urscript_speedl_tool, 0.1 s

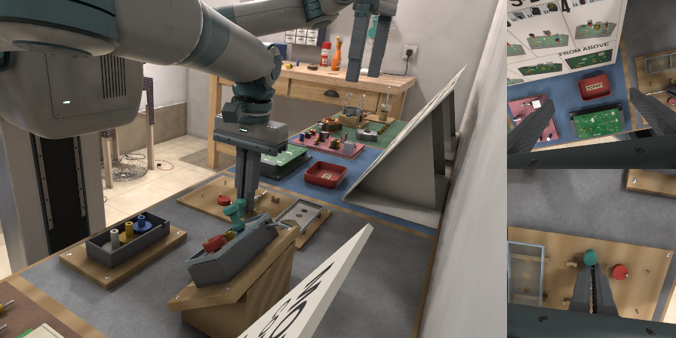R 9 320 608, 1 100 0, -86 0 51, 5. L 243 81 782, 0 100 0, -57 0 -82, 128. Camera 342, 3 38 93, 100 -8 0

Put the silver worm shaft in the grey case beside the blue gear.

speedl(in_tool([0.000, -0.005, -0.071, 0.00, 0.00, 0.00]), a=5) # right
rq_move(255) # right
speedl(in_tool([0.000, 0.000, 0.000, 0.00, 0.00, 0.00]), a=5) # left
rq_move(0) # left
